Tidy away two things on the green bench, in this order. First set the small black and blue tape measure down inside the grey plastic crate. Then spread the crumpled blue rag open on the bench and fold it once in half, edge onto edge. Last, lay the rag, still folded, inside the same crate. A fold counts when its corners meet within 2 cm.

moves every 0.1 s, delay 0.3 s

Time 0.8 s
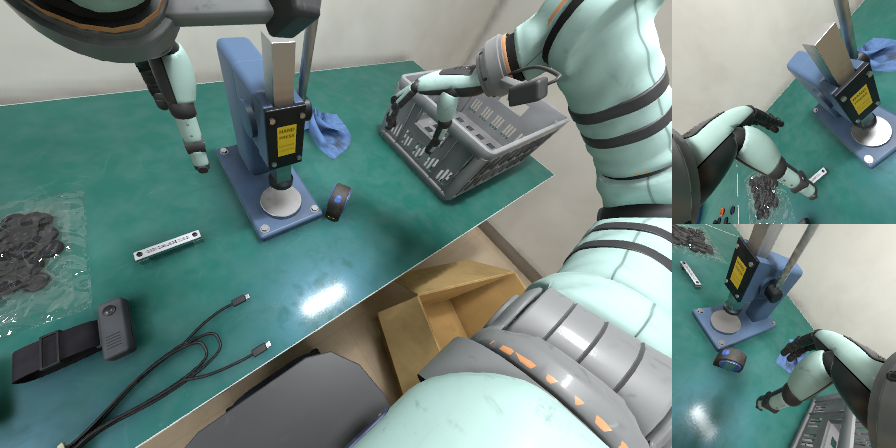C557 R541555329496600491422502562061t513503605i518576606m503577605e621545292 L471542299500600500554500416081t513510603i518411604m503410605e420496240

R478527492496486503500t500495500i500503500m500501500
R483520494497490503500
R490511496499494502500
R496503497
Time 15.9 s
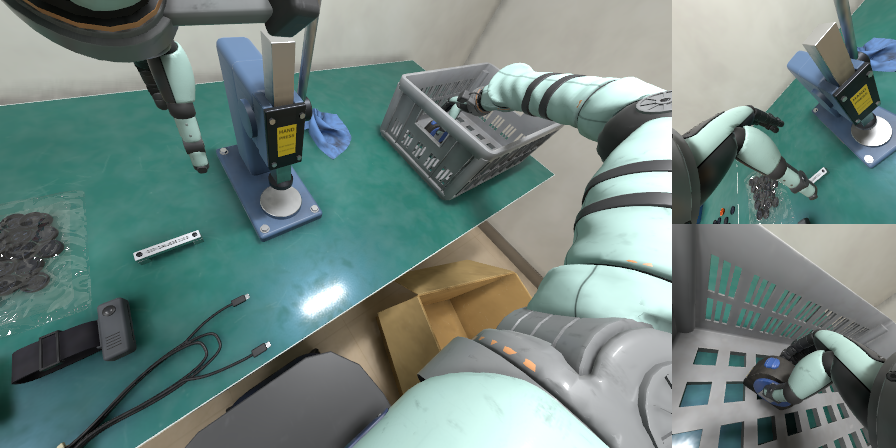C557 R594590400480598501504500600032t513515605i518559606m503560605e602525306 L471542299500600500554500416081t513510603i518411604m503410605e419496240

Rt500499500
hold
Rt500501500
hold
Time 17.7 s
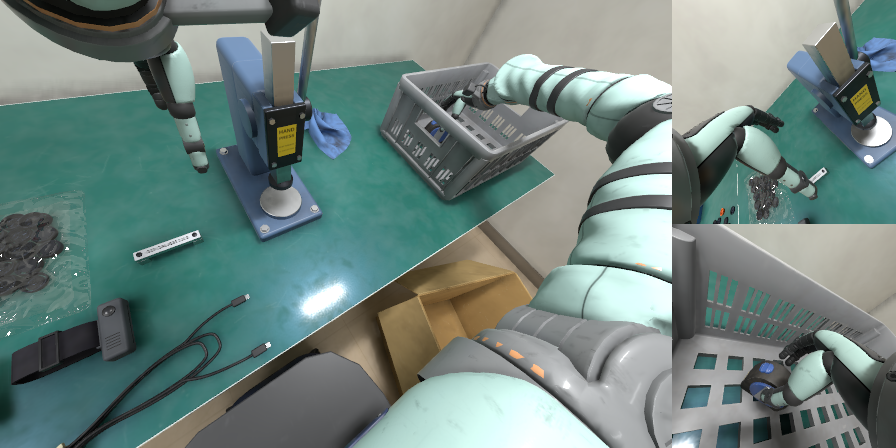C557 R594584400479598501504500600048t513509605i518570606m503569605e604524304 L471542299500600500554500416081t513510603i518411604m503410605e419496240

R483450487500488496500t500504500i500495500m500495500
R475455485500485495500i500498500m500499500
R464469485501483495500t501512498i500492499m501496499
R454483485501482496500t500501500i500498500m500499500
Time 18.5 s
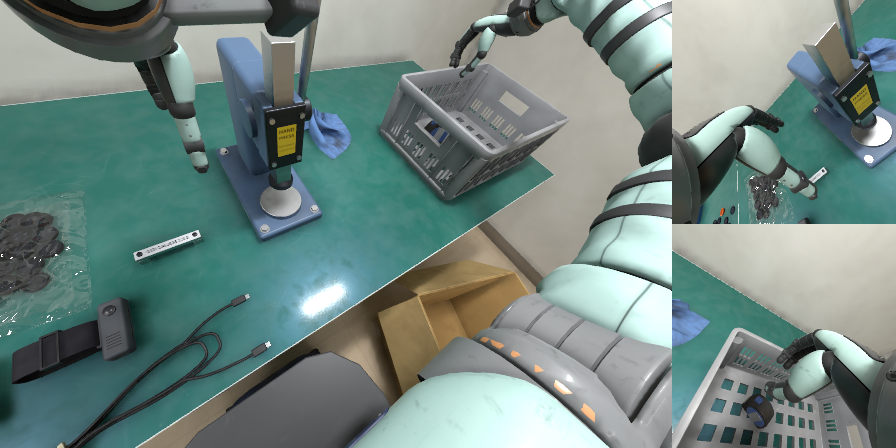C557 R576549392490599499470498595029t513519604i518561605m503562605e606520301 L471542299500600500554500416081t513510603i518411604m503410605e419496240

R451520492501484498500
R455529495501485498500e478496513
R462537499501487499500e477501515
R467542501501490499500e475503516
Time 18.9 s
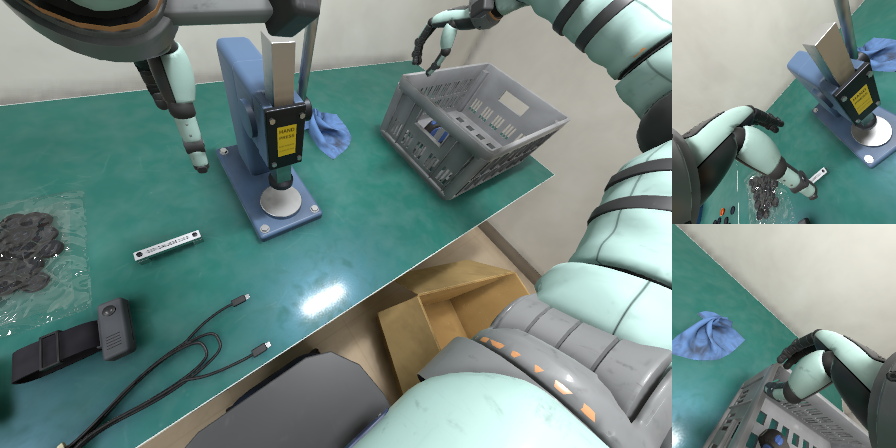C557 R556551388495600498449499586032t513517604i518562605m503562605e602517303 L471542299500600500554500416081t513510603i518411604m503410605e420496240

R471542502501492499500e475507516
R474540502501492499500
R479532501501494500500
R485522500501496500500
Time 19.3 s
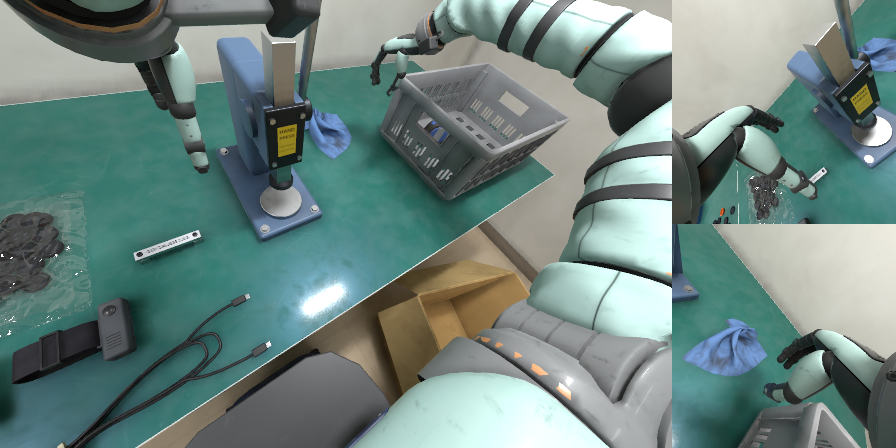C557 R539567388499600499433500574033t513517604i518562605m504562605e593516308 L471542299500600500554500416081t513510603i518411604m503410605e420496240

R493511499
hold
hold
hold
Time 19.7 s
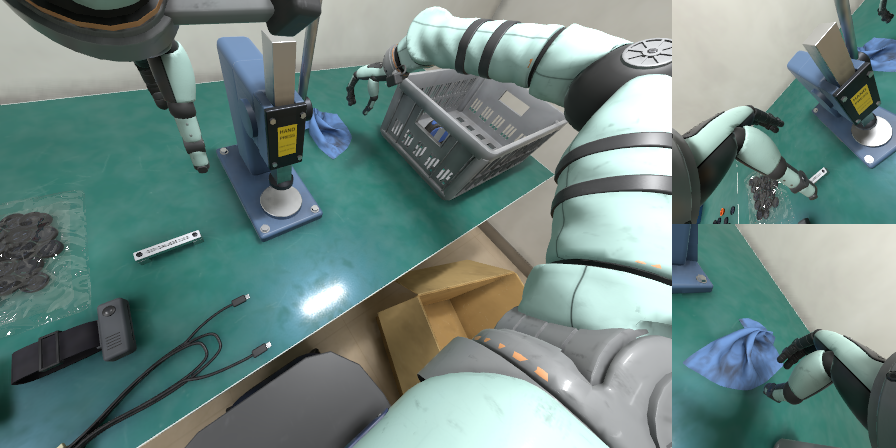C557 R530581389500600500427500568033t513517604i518562605m504562605e585519313 L472542299500600500554500416081t513510603i518411604m503410605e420496240

hold
hold
R500498499
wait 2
R496506498
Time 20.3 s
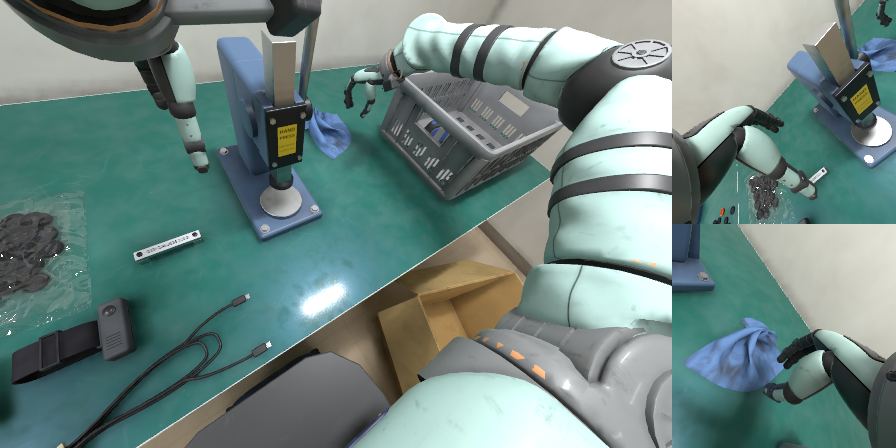C557 R530582389500600500426500568033t513517604i518562605m504562605e585520313 L472542299500600500554500416081t513510603i518411604m503410605e420496240

R492515497
R489522496
R488527496
R491527497500499500500
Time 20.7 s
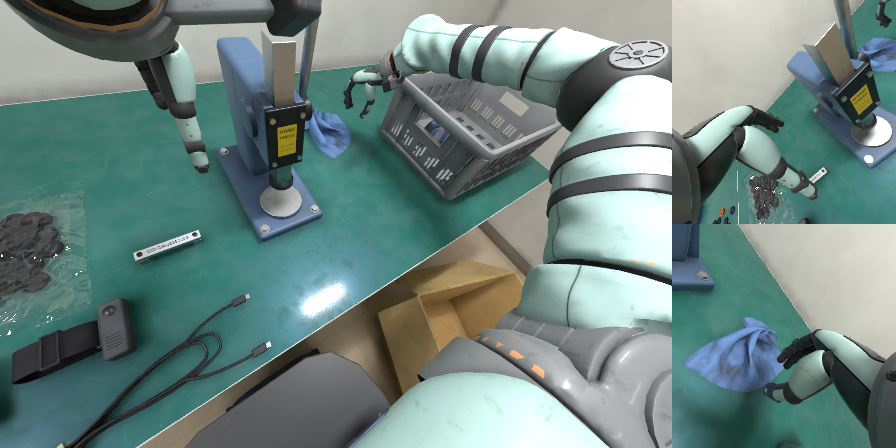C557 R528585389500600500426500568033t513517604i518562605m504562605e583521314 L472542299500600500554500416081t513510603i518411604m503410605e420496240

R495523497
R498518497
R499513498
R500506498
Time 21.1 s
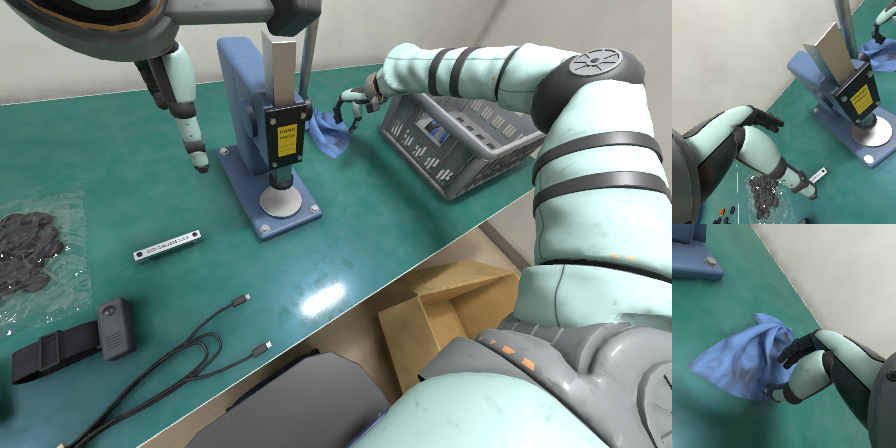C557 R524597388500600500426500567033t513517604i518562605m504562605e579525317 L472542299500600500554500416081t513510603i518411604m503410605e420496240

hold
hold
hold
R500498498
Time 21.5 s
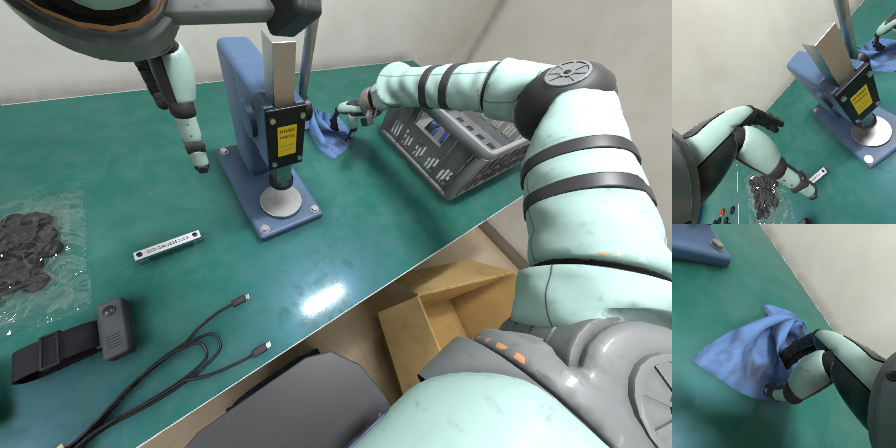C557 R524602388500600500426500567033t513517604i518562605m504562605e578527317 L472542299500600500554500416081t513510603i518411604m503410605e420496240

R500500498
R500501498
R499500499
R499501499t500504500i500496500m500496500
R500501498
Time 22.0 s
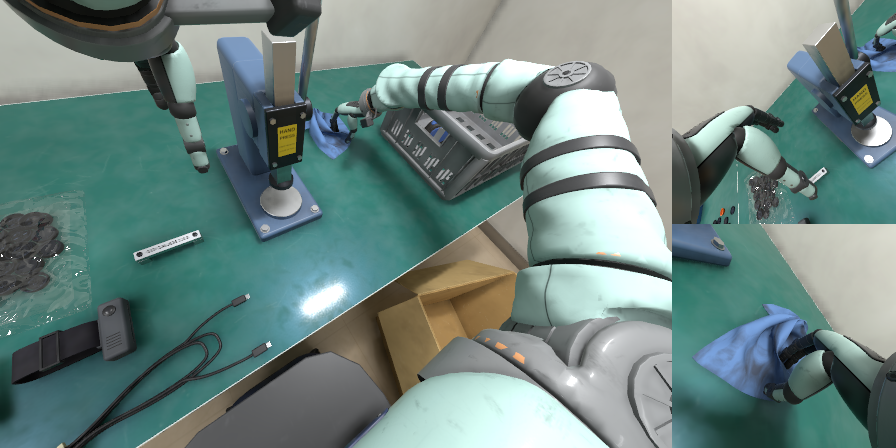C557 R524603388500600500426500567033t513517604i518562605m504562605e578527317 L472542299500600500554500416081t513510603i518411604m503410605e420496240

R500500498i500496500m500496500
Rt500504500i500496500m500496500
R500501499i500496500m500496500
Rt500503500i500496500m500496500
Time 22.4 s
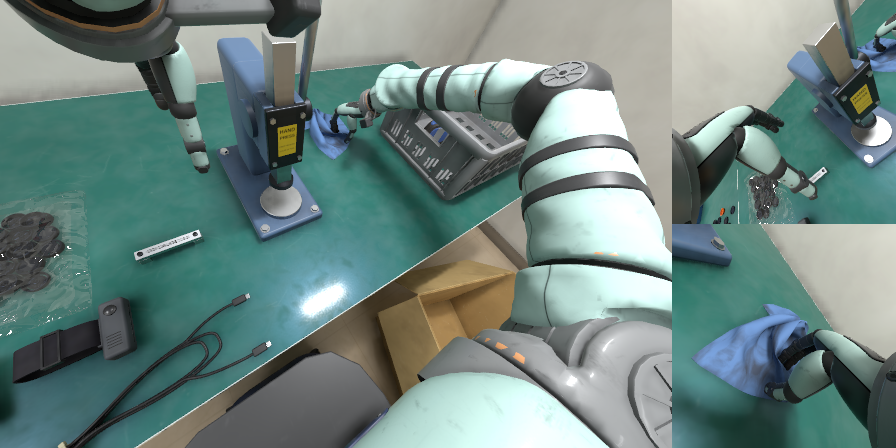C557 R524603389500600500426500567028t513519604i518559605m504559605e577527318 L472542299500600500554500416081t513510603i518411604m503410605e420496240

Rt500504500i500496500m500496500
Ri500496500m500496500
R500500498t500504500i500496500m500496500
Rt500504500i500495500m500496500
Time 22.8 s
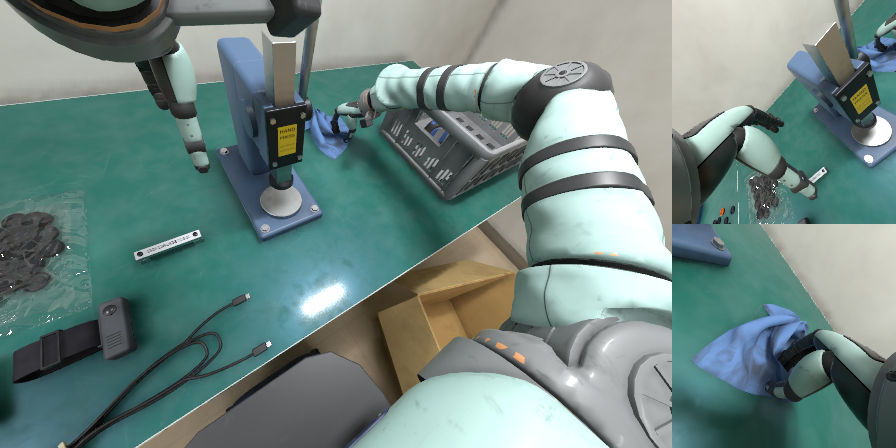C557 R524603389500600500426500567021t513521604i518555605m504554605e577527318 L472542299500600500554500416081t513510603i518411604m503410605e420496240

Rt500504500i500495500m500496500
R500501499t500504500i500495500m500496500
Rt500504500i500495500m500496500
Rt500504500i500495500m500495500
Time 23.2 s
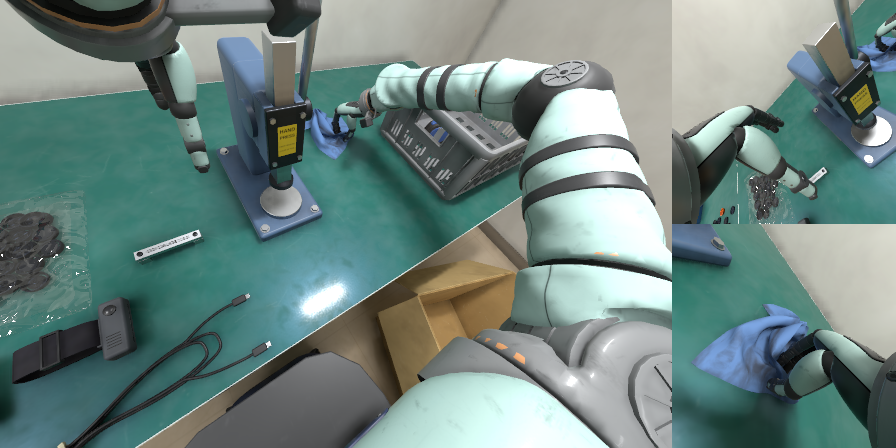C557 R524603388500600500426500567012t513524604i518550605m504550605e577527318 L472542299500600500554500416081t513510603i518411604m503410605e420496240

R500500498t500505500i500494499m500495500
R500501498t500505500i500494499m500495500
Rt500505500i500495499m500495500
Rt500502500i500499500m500499500
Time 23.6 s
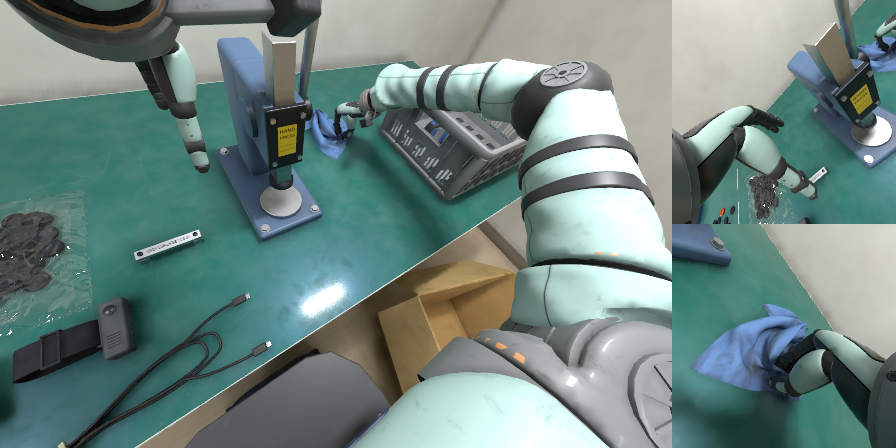C557 R524603389500600500426500567002t512528604i518543606m504544605e577527318 L472542299500600500554500416081t513510603i518411604m503410605e420496240

Rt502515495i499491496m500495497
Rt503527488i497483492m501491495
Rt505533482i497478488m501489493
R500500499t505533483i496479488m502489494
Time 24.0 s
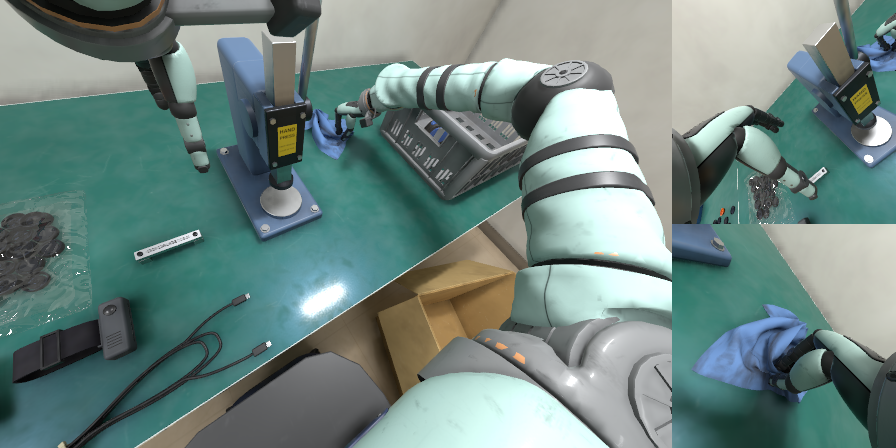C557 R524603389500600500426500567000t512529605i518542605m503541606e577527318 L472542299500600500554500416081t513510603i518411604m503410605e420496240

hold
Ri497479488
hold
hold
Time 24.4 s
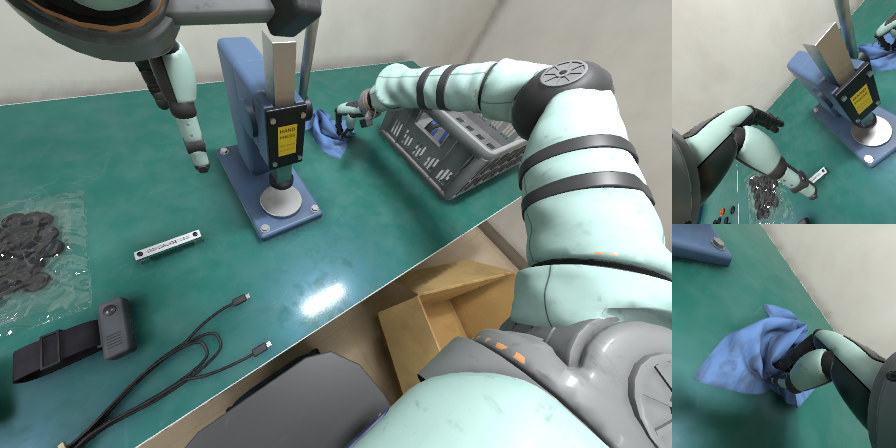C557 R524603389500600500426500567000t512532604i518541605m503540605e577527318 L472542299500600500554500416081t513510603i518411604m503410605e420496240

hold
R503495491 L506504493501506500500t500495501i500505501m500506500
R506491484501501499500 L512510487502512500500t500489501i500511501m500511500
R508489478 L515511483502515501500t500489501i500512501m500512500
R509490473 L516512482502517501500t500488500i500511500m500512500
R510494468 L517513483502517500500t500489500i500511500m500512500
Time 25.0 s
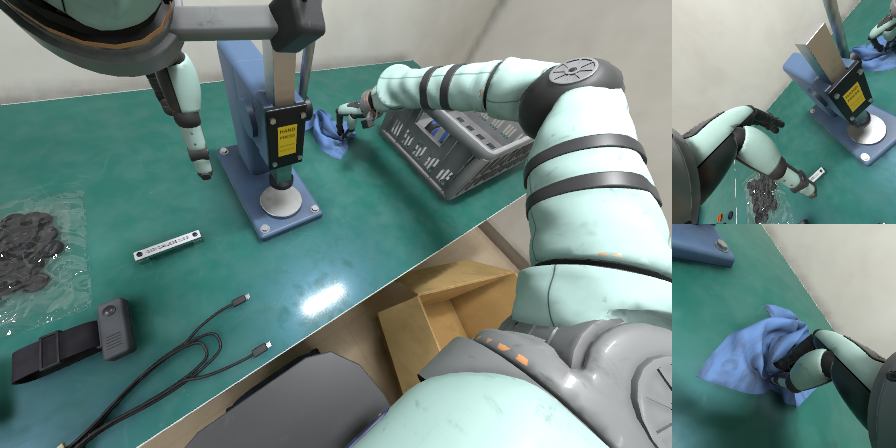C557 R525602386500600500426500567000t512532604i518541605m503540605e579526317 L474543297500600501548501413081t513508604i518414605m503414605e419497240

R512497464 L517513484502517500500t500489500i500511500m500512500
R513498462499500500500e517485486 L518514485502517500500t500493500i500507500m500507500
R514498461498500500500 L520515487502516500500t500491499m500502499
R514498461497500500500e510496492 L521515489502516500500t500500499i500502500m500502500e500525515
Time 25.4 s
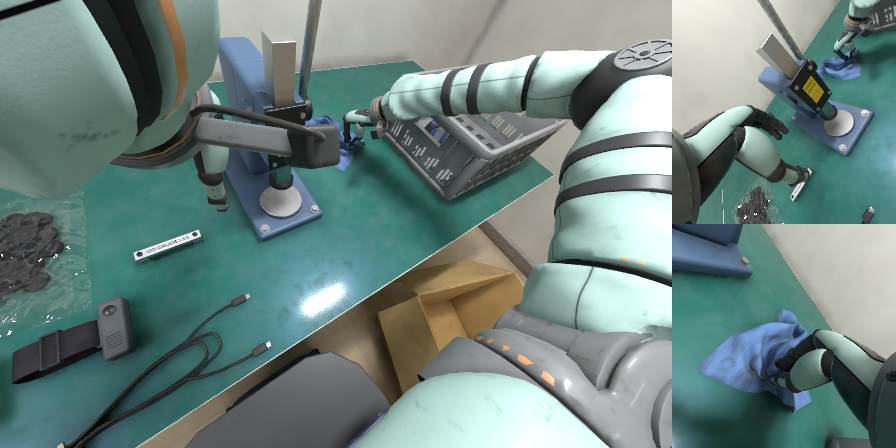C557 R529600375500600501427499568000t512532604i518541605m503540605e587519312 L481549290499600504525504403051t513493605i518430606m504429605e416501242

R515498462496500500500e529503483 L522515491502517500500t500497500i500503500m500504500
R515498462495500501500e531506482 L524516493502517499500t500491499i500508499m500504500
R515499461494500501500e514491484 L527516495502517499500t500499500i500502499m500501500
R516498461493500501500 L527516495502517499500t500495499i500504499m500502499
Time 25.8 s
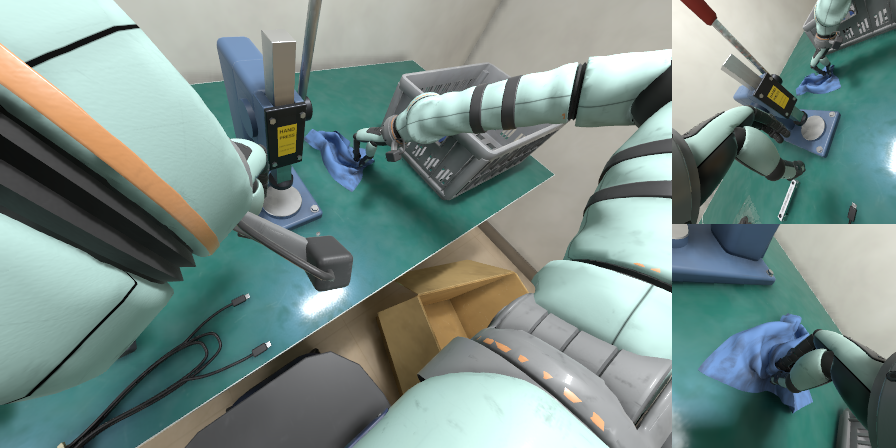C557 R535600359500600499426501568000t512532604i518541605m503540605e596512305 L490556286500600508500508400039t513486604i518435606m504435605e416509247

R517498463493501501500 L526517496502517499500t500502500i500498500m500501500
R517498465494501501500 L527517497502516499500t500502501
R516499467494501501500 L527517497502516499500m500499501
R513499473495500501500 L523514498502514499500
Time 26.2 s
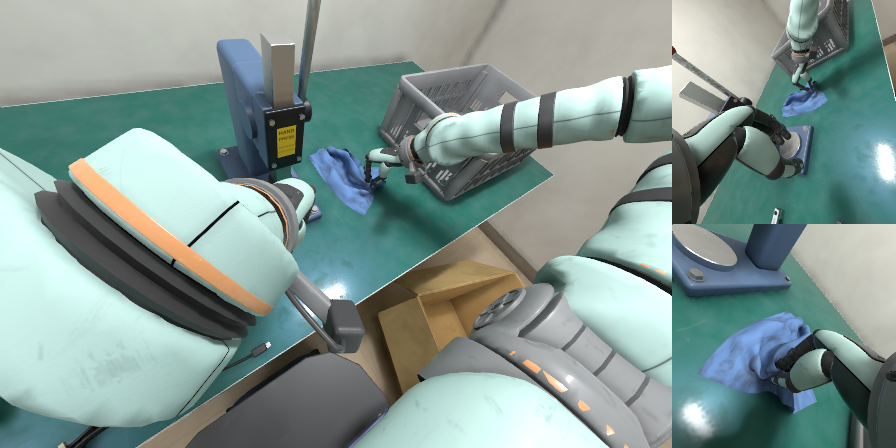C557 R542600343497599490427504568000t512532604i518541605m503540605e603508297 L501565284503599510474511404030t513481604i518440605m504438605e419521254

R509498481496500500500 L517510498502510499500
R505498489 L509505498501505499500
hold
hold
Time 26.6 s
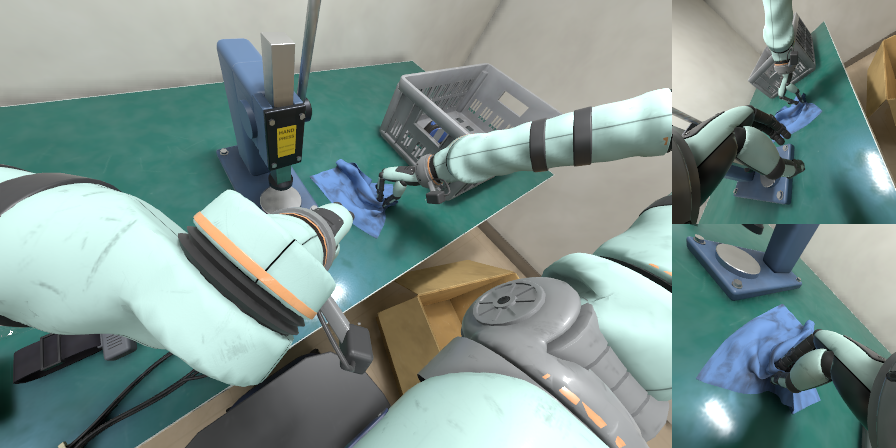C557 R547600330494598483427507568000t512532604i518541605m503540605e606504289 L512572284506599512454513412034t513484605i518438605m504437605e424533259

hold
hold
hold
L499497498
R501498500 L499497497
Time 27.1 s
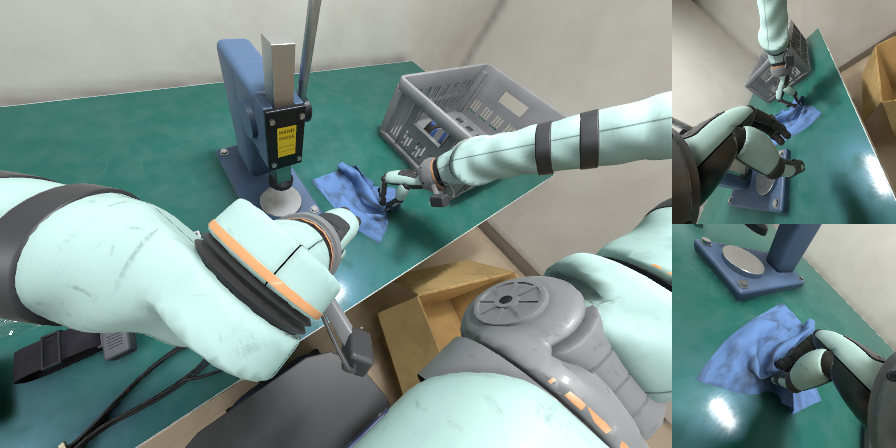C557 R548600329495598482427509568000t512532604i518541605m503540605e607503287 L514573284507599512452514414034t513484605i518438605m504437606e425535260

hold
hold
hold
R500500489497502501500
R499502479493505503500
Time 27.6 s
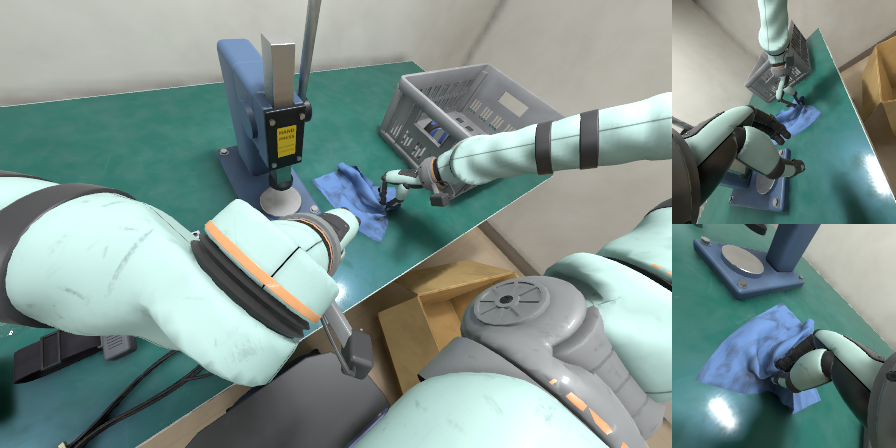C557 R549600329495598482427509568000t512532604i518541605m503540605e607504287 L514572284507599512452514414034t513484605i518438605m504437606e425535260

R499503473491506504500
R499503472490506503500
R499502475491506503500
R499502481493505502500t505531483i497479488
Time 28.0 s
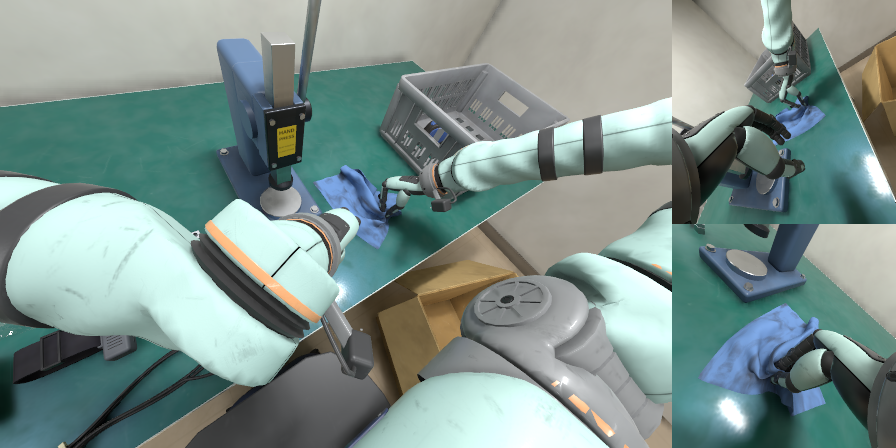C557 R548602322490596474431512572000t512532604i518541605m503540605e608503286 L514572284507599512452514414034t513484605i518438605m504437606e425535260

R500500489t504521490i498489494m501498497
Rt502498499i500508500m500514501
Rt501482500i500524501m500522500
R500499499t500478501m500520501
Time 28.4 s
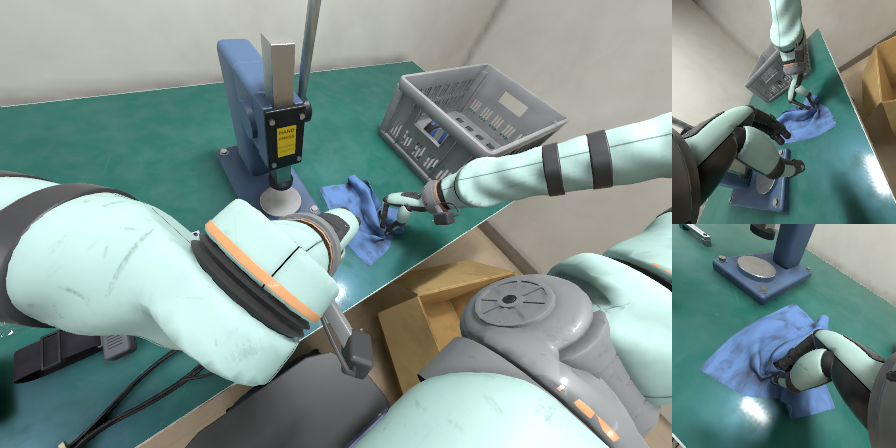C557 R548603314485593466436517575000t511532604i518540605m503540605e608503284 L514572284507599512452514414034t513484605i518438605m504437606e425535260

Ri499519500m501519501
Rt500492500i498507499m501519501
Rt500498500m500518501
Ri499500500m500516501
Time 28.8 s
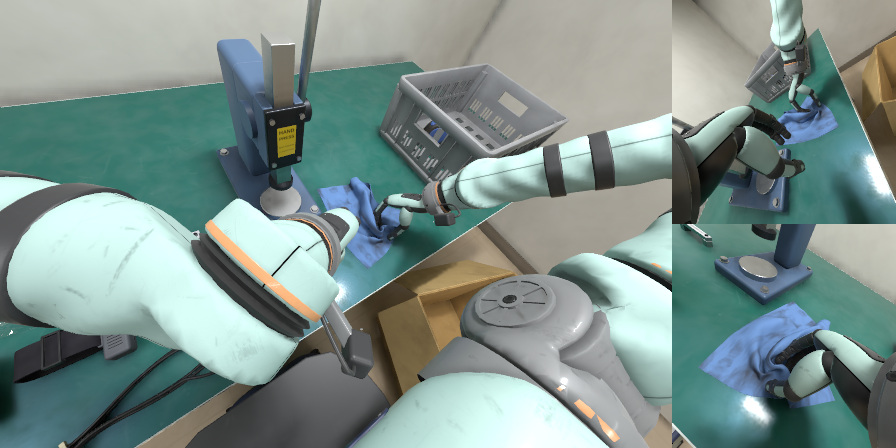C557 R548603313485593466436518574028t513517605i519561606m503555604e608503284 L514572284507599512452514414034t513484605i518438605m504437606e425535260

hold
Rm499511502
Rm499509503
R500501499499500500500
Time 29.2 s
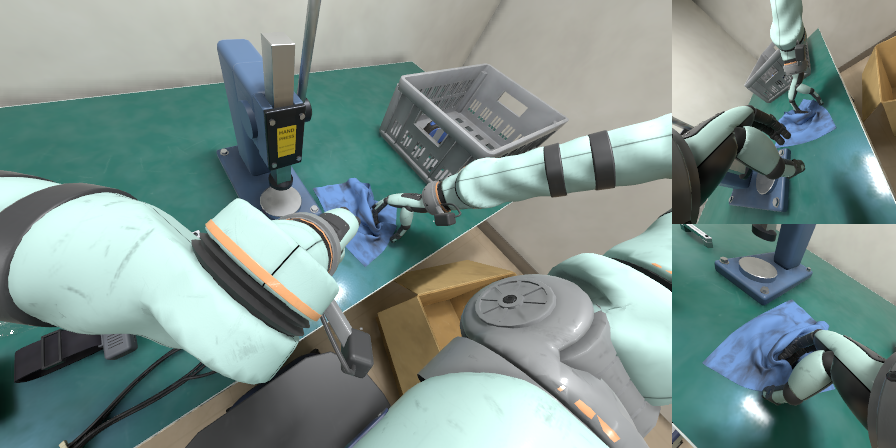C557 R548602314485593466436517575041t512513605i517565605m504567603e608502284 L514572284507599512452514414034t513484605i518438605m504437606e425535260

Rm498508504
hold
R501500499m498508504 L500499500
R503491500502496499500m498508504 L502500501
R505481501504492499500t500503500i500497500m499503502 L505502502499500501500
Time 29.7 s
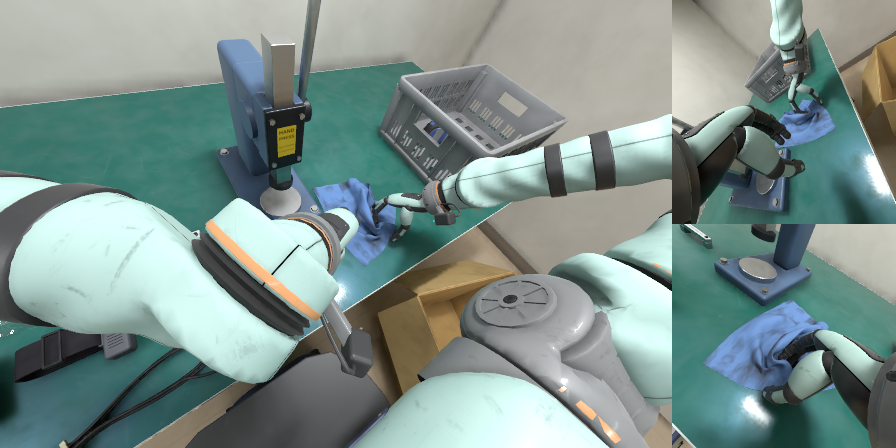C557 R547602314485593466436517575041t512513605i517565605m504567603e609503284 L514572284507599512452514414034t513484605i518438605m504437606e425535260

R506476503505489499500t500504500m500495499 L507503503499499501500
R506478505506486499500t500503500m501490498 L508504504499498501500
R505484506507484500500t500505499i500497499m501498498e513514491 L509505505499498501500
R505491507506484500500t501513498i500491499m501498499e512517498 L511506507498498501500
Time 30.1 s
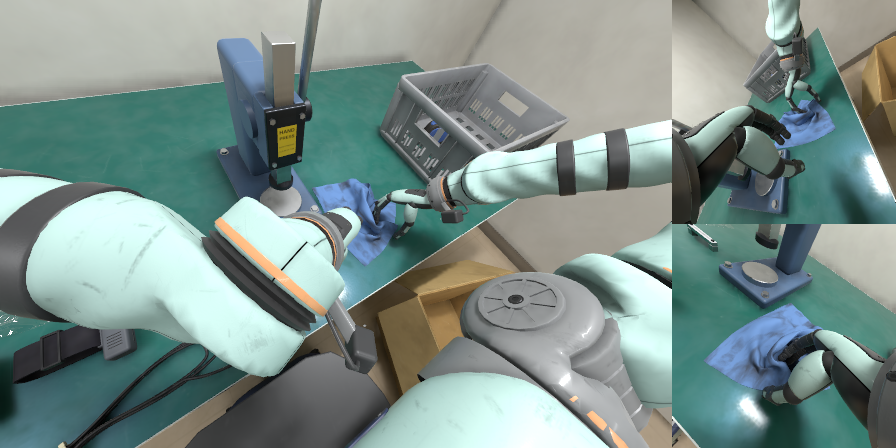C557 R549598314487594468432515571043t512513605i517565605m502573607e611502279 L515573284506599511451513414034t513484605i518438605m504437606e426535260

R505494509505484500500t500499500i501500500m500499500 L513508508498498501500
R505495509505484501500t500503500i500498500m500496500 L514509508498498501500
R504495508506485501500t500494501i500505501 L514509508498497501500
R504494508506485501500 L514508508498497501500
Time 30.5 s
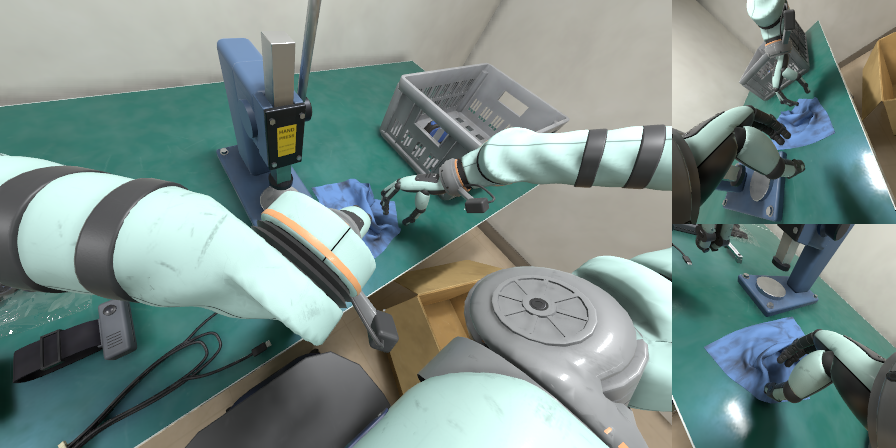C557 R551592317495597475417509555031t513520604i517560605m504567605e616506273 L519576287504600509454510412034t513484605i518438605m504437606e432536263

R505494508506484501500t500496500i500503500m500499500 L513508508498498501500
R505494508506484501500 L512508508498498501500
R504495508506484500500 L511507507498498501500
R504495508506484500500 L510506506499498500500
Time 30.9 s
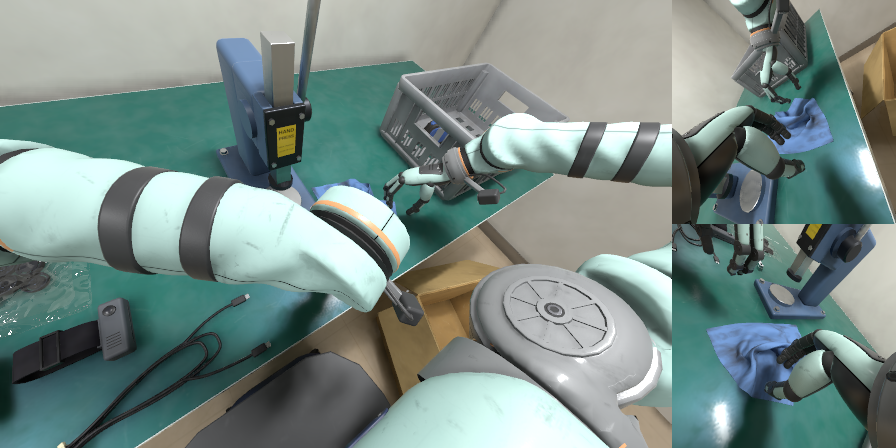C557 R554590322498598483406504534031t513518605i518561606m504563605e619511275 L525580291502600505457505410034t513484605i518438605m504437606e439537265

R505494508505485501500 L508504504499498500500
R505495507505485501500 L506503503
R504495507505486501500 L505502502500499500500
R504495506505488500500 L503501501
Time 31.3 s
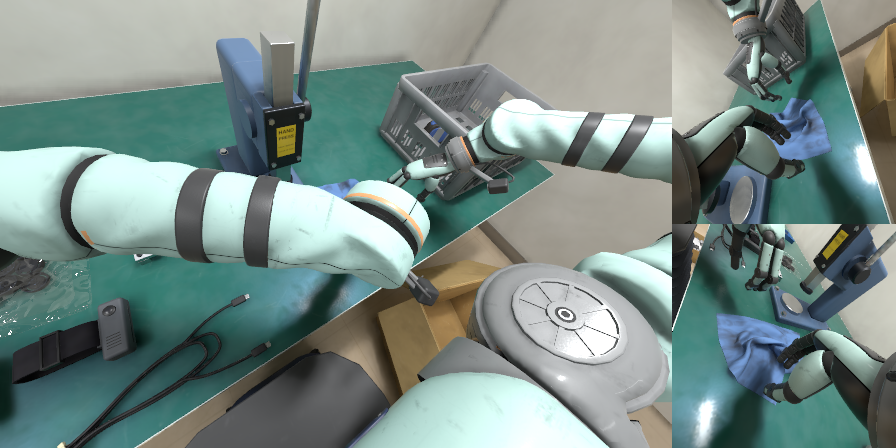C557 R556588327500600492400501507033t513516604i518562605m504563605e619515278 L531585295500600501460501408034t513484605i518438605m504437606e447539266

R502497503503493500500 L502500500500500500500
hold
hold
R500498498
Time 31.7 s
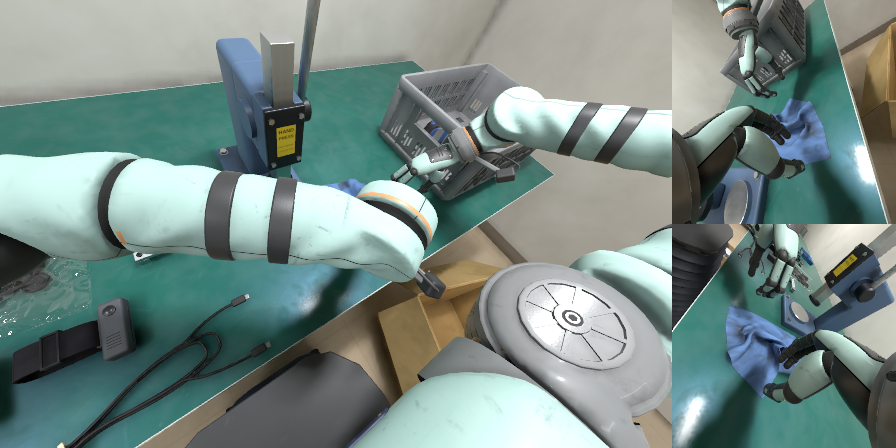C557 R558587330500600499401500489033t513516604i518562605m504563605e619516280 L532586297500600501461501408034t513484605i518438605m504437606e449540266

hold
hold
R495505500500497500500 L503506502
R490512501500494500500 L507514505e509516501
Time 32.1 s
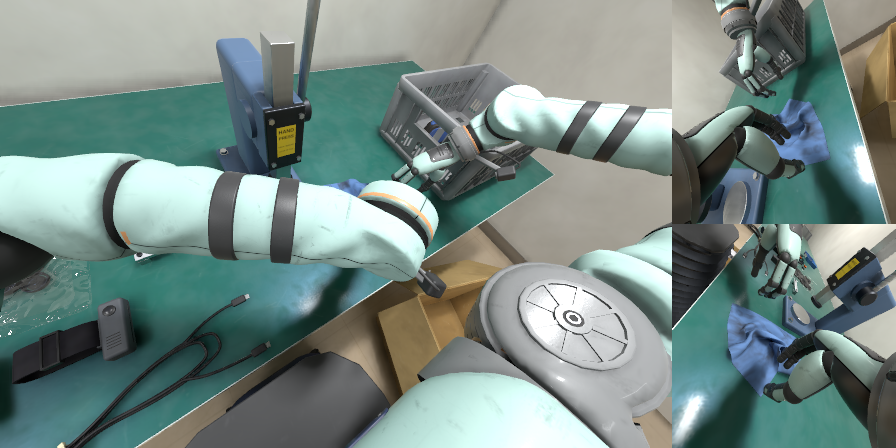C557 R558587330500600499401500487033t513516604i518562605m504563605e619516280 L533586297500600500461500408034t513484605i518438605m504437606e449540266

R487518503501493499500 L509520507e511529500
R486522503501492499500 L510523506500499500500e513538498
R489521501501494500500 L507522504e510532497
R494519499 L504520501
